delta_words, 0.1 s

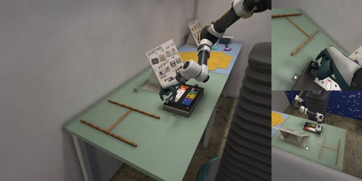R 154 531 840, -3 100 -2, -89 -2 45, 23, tips 15 20 124, 15 73 125, 7 43 74, -10 40 66, -21 39 59. Base. Camera 599, -2 48 87, 100 4 0

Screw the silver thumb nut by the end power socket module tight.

R right 1 away 2 tipaway 1 ccw 4 tipright 2 open 1t500499500i500501500m500501500r500500499l500500500 B500500500
